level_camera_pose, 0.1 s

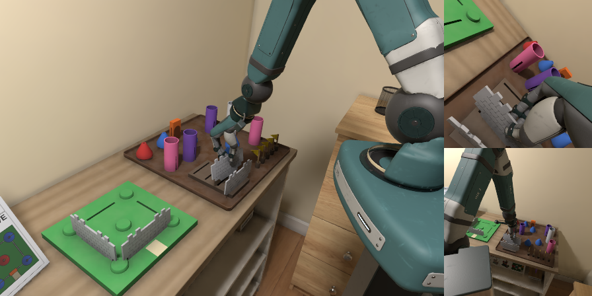R 57 464 733, 25 97 -5, -80 23 55, 1, tips 15 37 124, 21 54 125, 4 52 125. Base. Camera 557, 4 51 86, 100 -9 0
R514616433525597495420523555001t500500500i500500500m500500500 B500500500

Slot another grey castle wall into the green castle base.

R512615432527596497417525550000t500505499i500498499m500498500
